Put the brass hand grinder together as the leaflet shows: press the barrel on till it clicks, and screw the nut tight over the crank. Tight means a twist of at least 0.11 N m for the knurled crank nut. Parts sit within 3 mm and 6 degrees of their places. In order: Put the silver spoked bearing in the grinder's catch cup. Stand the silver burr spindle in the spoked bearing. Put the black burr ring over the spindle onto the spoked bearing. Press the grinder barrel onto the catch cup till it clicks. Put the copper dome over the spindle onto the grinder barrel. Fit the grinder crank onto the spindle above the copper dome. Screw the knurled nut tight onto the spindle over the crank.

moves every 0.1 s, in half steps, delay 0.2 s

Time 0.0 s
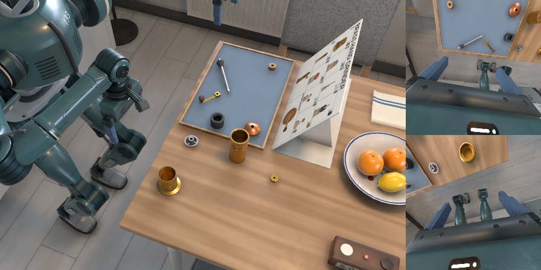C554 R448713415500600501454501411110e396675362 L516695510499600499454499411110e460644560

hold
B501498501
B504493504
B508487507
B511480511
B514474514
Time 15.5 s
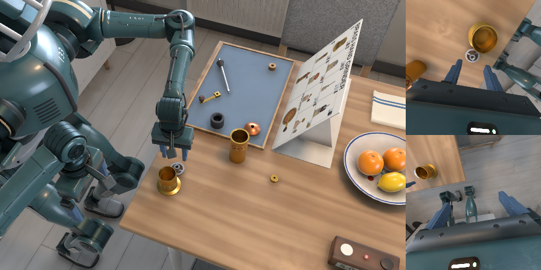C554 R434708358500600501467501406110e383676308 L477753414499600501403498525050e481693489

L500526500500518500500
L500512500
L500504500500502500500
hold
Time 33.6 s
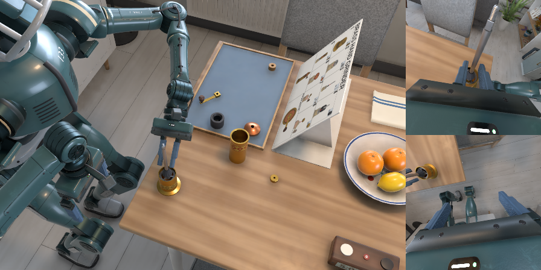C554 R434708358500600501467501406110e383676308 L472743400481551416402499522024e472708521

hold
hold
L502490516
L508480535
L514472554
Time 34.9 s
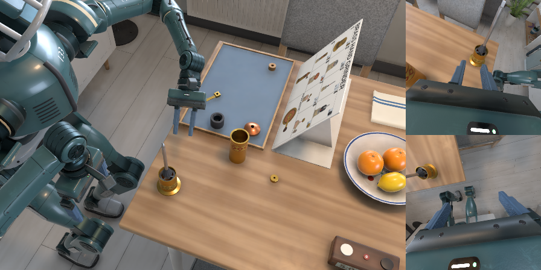C554 R434708358500600501467501406110e383676308 L485741428487557419401499515039e460703542

L531518548508492499517
L531520548508492499500
L532520552508492499515
L541524563510492499500
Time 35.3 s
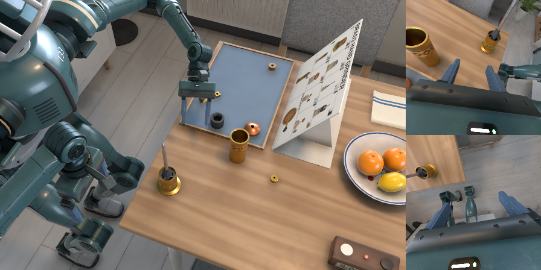C554 R434708358500600501467501406110e383676308 L493746441493562422400499508064e456702547

L548528572510490499500
L552530576510490501500
L548526572508492501500e491492509
L538520557506494499500
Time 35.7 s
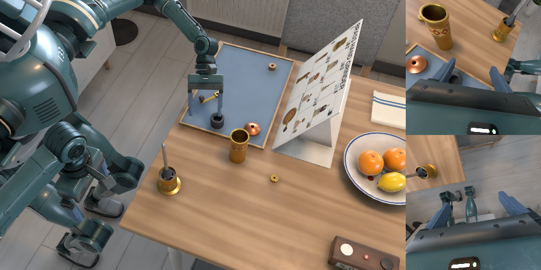C554 R434708358500600501467501406110e383676308 L501751454498567426400499502079e452701550

L526514539504496498500
L514508522
L507504511502498500500
L504502504
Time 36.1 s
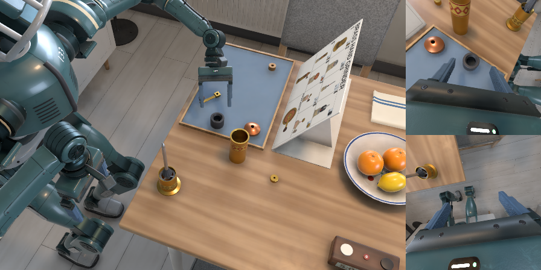C554 R434708358500600501467501406110e383676308 L509755466501570429400499497079e450700551

hold
hold
hold
hold
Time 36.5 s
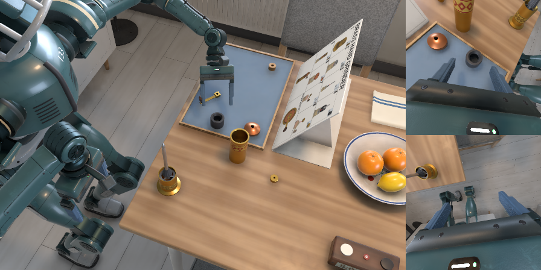C554 R434708358500600501467501406110e383676308 L510756468502571429400499496079e450700551

L499510488500500500490
L499522478502500500482
L499530472
L499528472500500500489
L501528472
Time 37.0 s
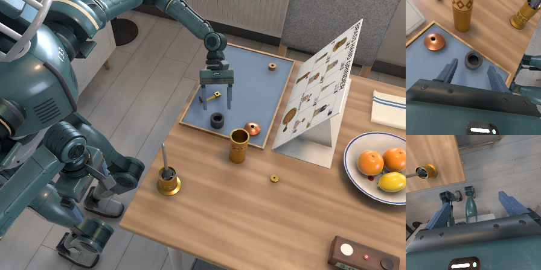C554 R434708358500600501467501406110e383676308 L510759465502571430400499496064e452701550

L501526476
L500518482
L499510488
hold
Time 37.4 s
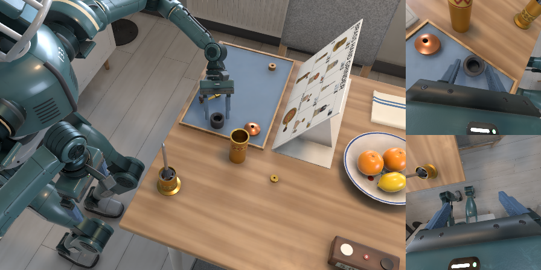C554 R434708358500600501467501406110e383676308 L510764459502571430400499496058e455704547

L500502500500500500503
L500500500500500500477
hold
hold
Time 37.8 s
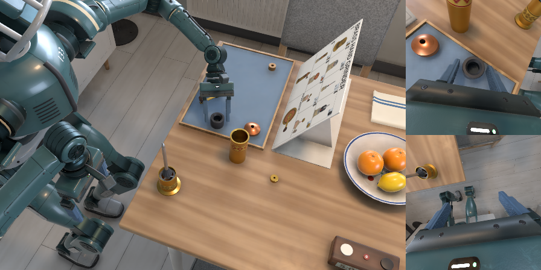C554 R434708358500600501467501406110e383676308 L510765458502571430400499496060e456705546

hold
hold
hold
L500478502
L500456502
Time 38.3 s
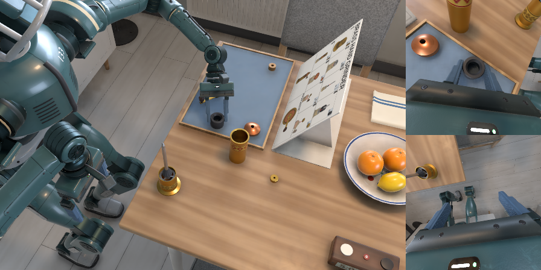C554 R434708358500600501467501406110e383676308 L510765458502571430400499496046e456705546

L502438502
L502438500
L502454500
L500474500e500488502
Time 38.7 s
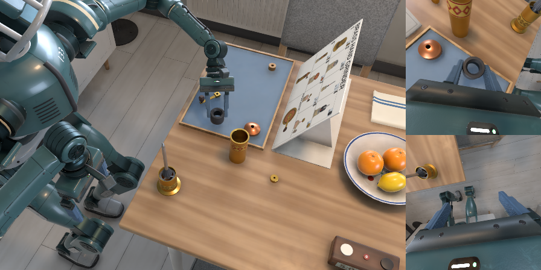C554 R434708358500600501467501406110e383676308 L510758458502571430400499496046e455703547

Le502490500
hold
hold
hold
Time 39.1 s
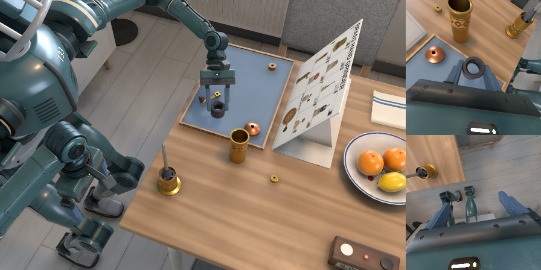C554 R434708358500600501467501406110e383676308 L510751458502571430400499496046e455700548

L491488487
L479476471
L467460452
L459450437
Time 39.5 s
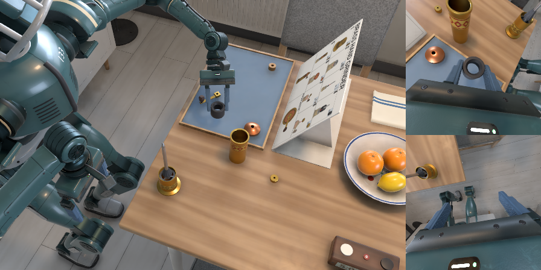C554 R435708358500600501467501406110e383676308 L510751457502571430400499496046e455700548

L450440426
L446436423
L447430421
L448428422e537478460
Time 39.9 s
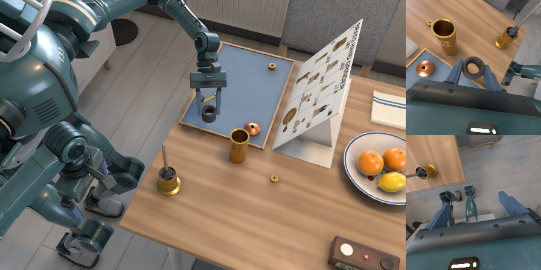C554 R434708358500600501467501406110e383676308 L501741445502571430400499496046e457698546

L450428422e539468456
L448426422e540470450
L448426424e541470442
L446424423e540464434
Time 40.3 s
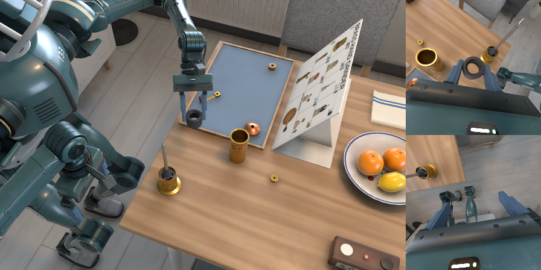C554 R434708358500600501467501406110e383676308 L490726428502571430400499496046e465693538

L446426423e536456428
L448430424e533456425
L454448430
L463470439
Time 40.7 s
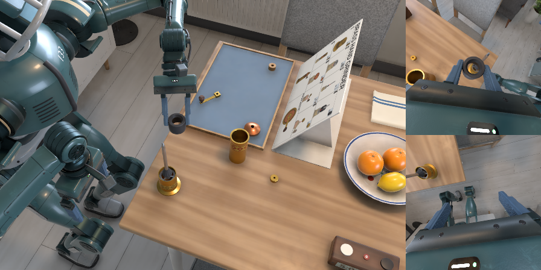C554 R434708358500600501467501406110e383676308 L479710412502571430400499496046e473686524

L478502465
L493520487
L500520500
L502510502
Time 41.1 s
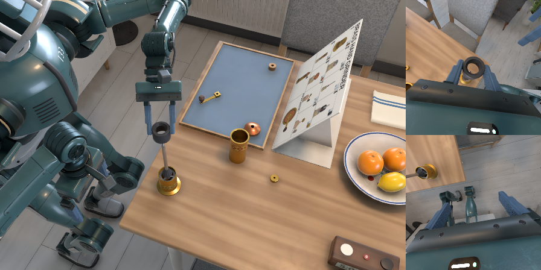C554 R434708358500600501467501406110e383676308 L472704400502571430400499496046e478680512

L500502500
L500502500
hold
hold
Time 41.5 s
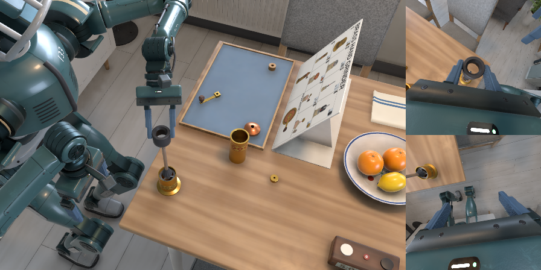C554 R434708358500600501467501406110e383676308 L472707400502571430400499496046e478682512

hold
L500516502
L500538504500500498500
L502562504
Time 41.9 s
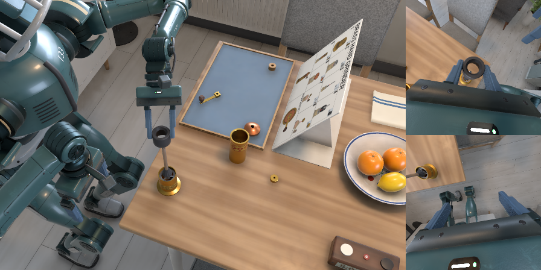C554 R434708358500600501467501406110e383676308 L472707399502571430400499496046e478682512

L500576502e499532506
Re500502500 L500588500e500538504
L500594500e498544500
L500594500e498546502
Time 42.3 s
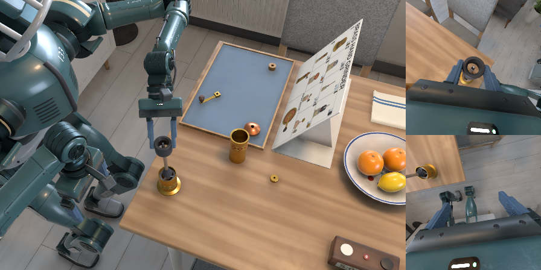C554 R434708358500600501467501406110e383676308 L472721400502571430400500497046e478688513

L498590502
L500570502
L500548500
L500526500
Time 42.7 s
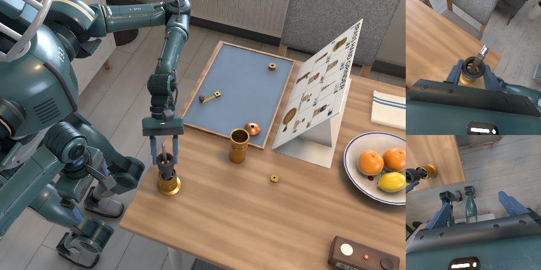C554 R434708358500600501467501406110e383676308 L472741400502571430400500497046e477697513

L500512500
L500504502
L500502502
hold
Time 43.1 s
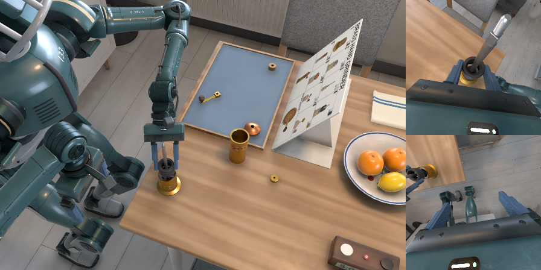C554 R434708358500600501467501406110e383676308 L472746400502571430400500496046e477701513

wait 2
L500510498500500502500
L500520496
L500524496
L500518498500500500500
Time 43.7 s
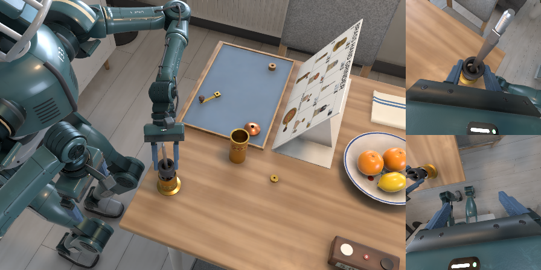C554 R434708358500600501467501406110e383676308 L472747400502571430400499496046e477702513

L500514500
L500512500
L500506500
hold
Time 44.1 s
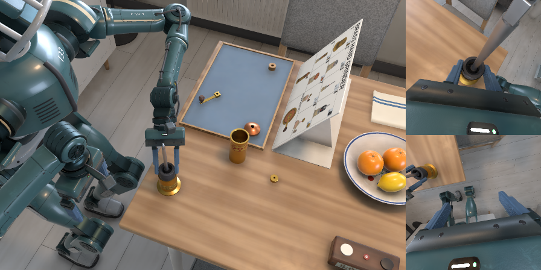C554 R434708358500600501467501406110e383676308 L472752400501572430400499496046e476704513

hold
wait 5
L500504500502500500515
L500504500502500500514
hold
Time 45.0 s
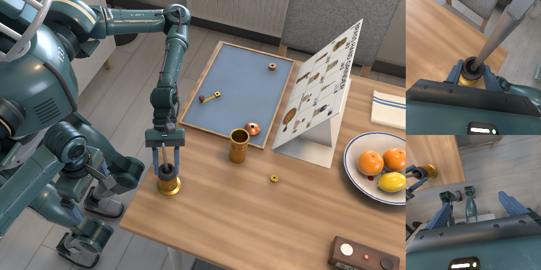C554 R434708358500600501467501406110e383676308 L472752400502571430400499497046e476705513

hold
hold
hold
L498484514
L498468532
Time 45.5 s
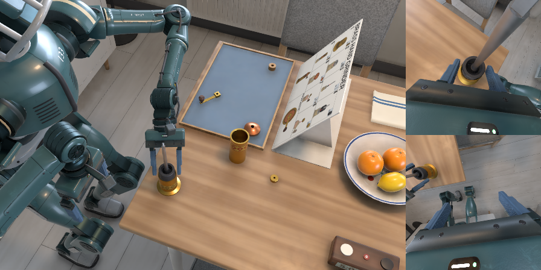C554 R434708358500600501467501406110e383676308 L472753400502572430400499496060e476705512

L499456546
L502452555
L513458564
L526470573500500500505e466468573
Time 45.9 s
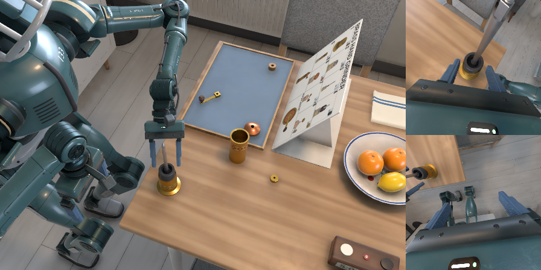C554 R434708358500600501467501406110e383676308 L472747405502572430400499496060e475702519

L547488584
L564500590500500500510
L577500583
L580492572500500500514
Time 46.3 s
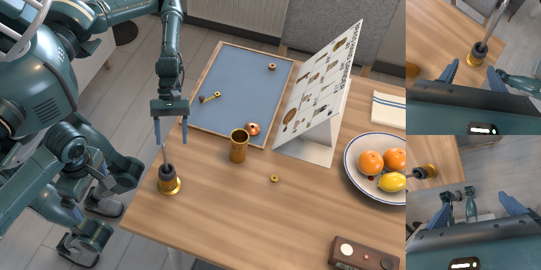C554 R434708358500600501467501406110e383676308 L477740421502572430400499496065e468696534

L583486552
L582488538500500500513
L590500522
L599516513
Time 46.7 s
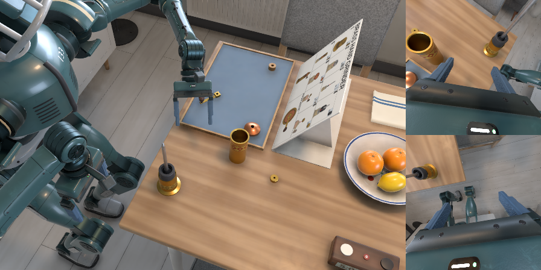C554 R434708358500600501467501406110e383676308 L494739436502571430400499496087e460695543

L598530505e531514459
L589538498e534514451
L569532496
L547524497
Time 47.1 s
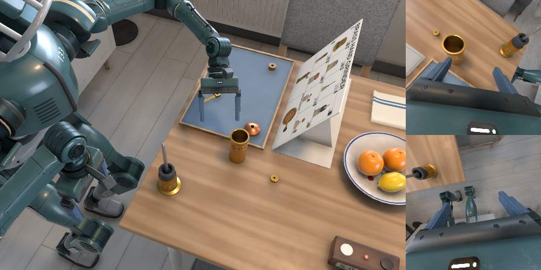C554 R434708358500600501467501406110e383676308 L513742440501571430400498496095e465698537

L526514499
L514508498
hold
hold
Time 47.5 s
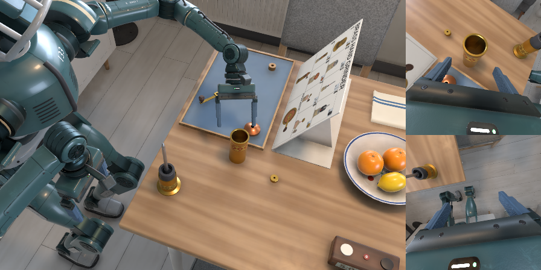C554 R434708358500600501467501406110e383676308 L524747439501571430400499496095e469700530

L500500500498500500500
hold
hold
hold
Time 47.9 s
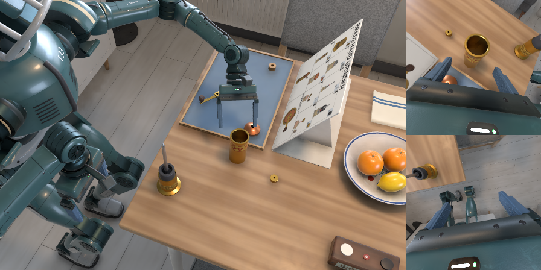C554 R434708358500600501467501406110e383676308 L525747439502571430400499496095e470701530

L499510490500500498489
L500520478502500498477
L501528470
L502530468500500500485
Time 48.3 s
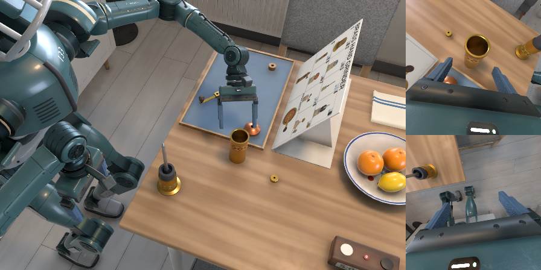C554 R434708358500600501467501406110e383676308 L525749438502571430400500496087e470701529

L501532470
L501530470
L501530470
L501528472500500500497
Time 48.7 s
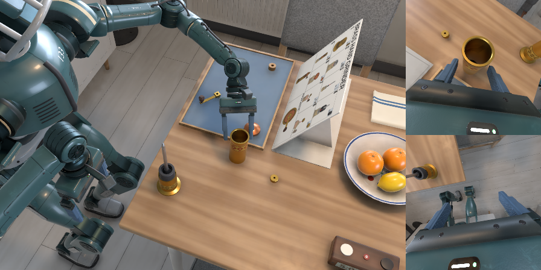C554 R434708358500600501467501406110e383676308 L526755431502571430400500496067e472704524

L500520480500500500507
L499512488
hold
hold
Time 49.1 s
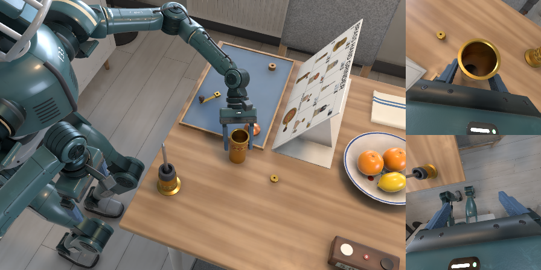C554 R434708358500600501467501406110e383676308 L526760426502571430400499497064e474707519

L500500500500500500478
hold
hold
hold
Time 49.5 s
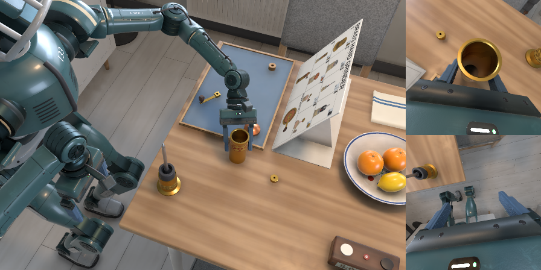C554 R434708358500600501467501406110e383676308 L526760426502571430400499496057e474708519

hold
hold
L500478500e504484502
L500456500e503470508
L502436498
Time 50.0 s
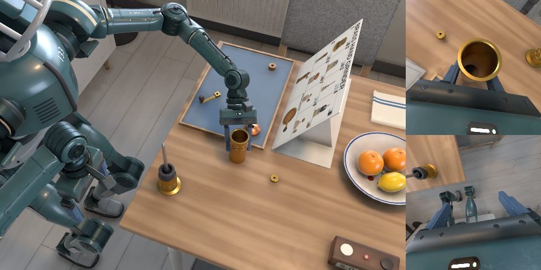C554 R434708358500600501467501406110e383676308 L526760426502571430400499496053e474708519

L500438500
L500452500
L500472500
L500488500500500500500
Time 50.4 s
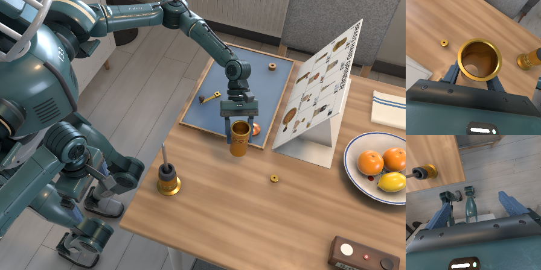C554 R434708358500600501467501406110e383676308 L526750426502571430400499496053e474702520

hold
hold
hold
L490480497
L481458492
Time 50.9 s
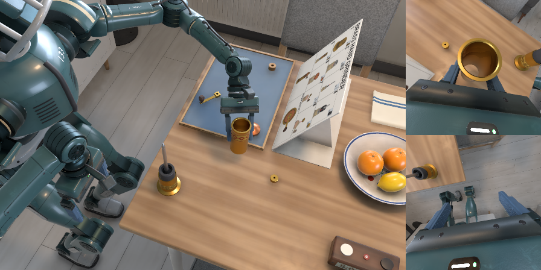C554 R435708358500600501467501406110e383676308 L526747426502572430400499496053e474700520

L471430487
L462414482e499456512
L450400478e499450510
L442398475e497452508
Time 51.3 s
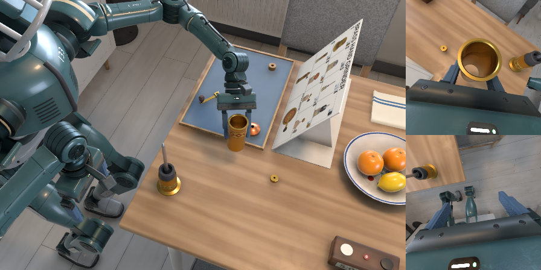C554 R435708358500600501467501406110e383676308 L522739424502571430400499496053e474697522

L435400470e498454504
L425410465e498456500
L414422458e501458490
L406436455e502458486
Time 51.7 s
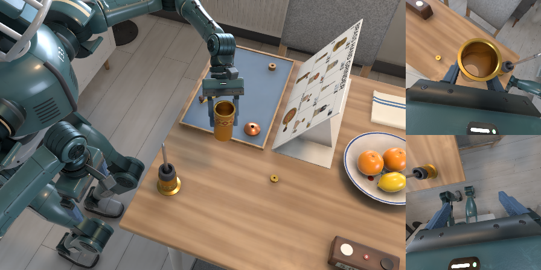C554 R435708358500600501467501406110e383676308 L511718419503572430400500496053e474687523

L399448452e502458480
L397458450e505462472
L403466453498500502500e504460468
L414472458e504464466
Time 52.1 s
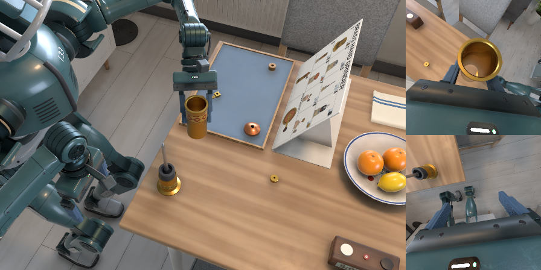C554 R434708358500600501467501406110e383676308 L491704409503572430400500496053e474677520

L439488471
L464500482
L485508494
L494506499
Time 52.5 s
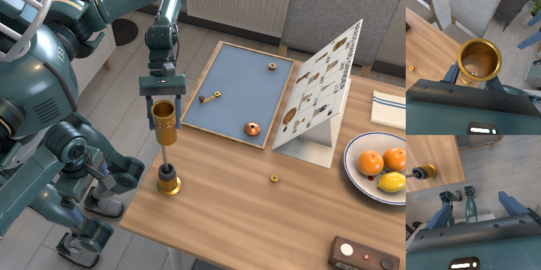C554 R434708358500600501467501406110e383676308 L474699400502571430400499496053e475670514

L500504502
hold
hold
L500498500
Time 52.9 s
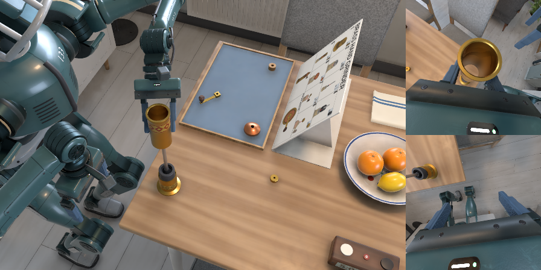C554 R434708358500600501467501406110e383676308 L472701399502571430400499496053e475671513

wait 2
L502514500500500498500
L502534498502500498500
L502554498
L502566500
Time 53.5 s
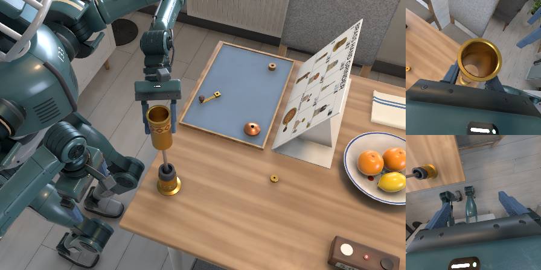C554 R434708358500600501467501406110e383676308 L472703399503571430400500496053e475671513

L502578502e506534505
L502582502e504532498
L500580500e506536501
L498572502e504534496
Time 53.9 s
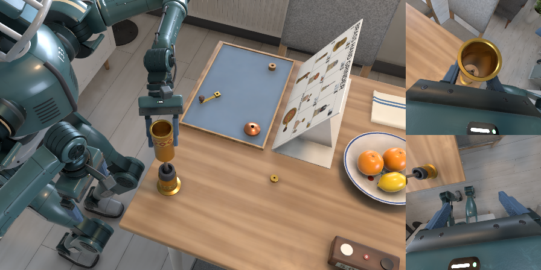C554 R434708358500600501467501406110e383676308 L472718399503572430400500496053e477677513

L498552502
L498534500
L500516500
L500508500
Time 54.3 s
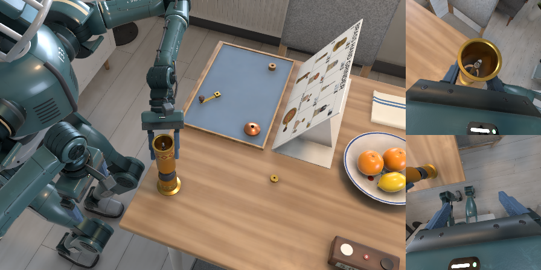C554 R435708358500600501467501406110e383676308 L472732399503572430400500496053e478684512

L500502502
hold
hold
hold
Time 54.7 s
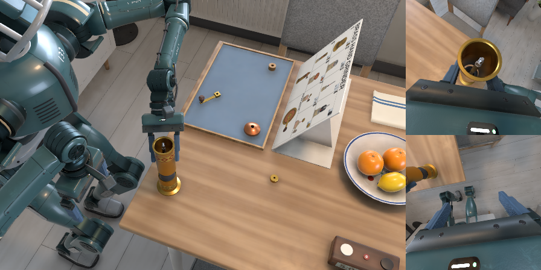C554 R435708358500600501467501406110e383676308 L472734399503572430400500496053e478685512

hold
L498506502
L496516502
L498522502
L498522502
L500520502502500500500
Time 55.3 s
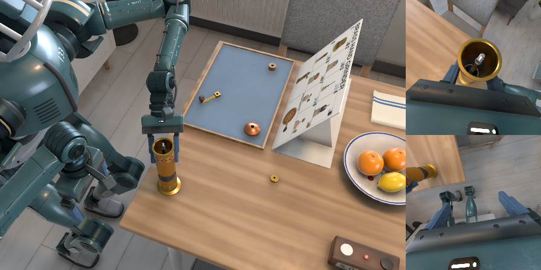C554 R434708358500600501467501406110e383676308 L472736399503572430400500496053e478687512

L500520500
L500518500
L498518500
L498516502
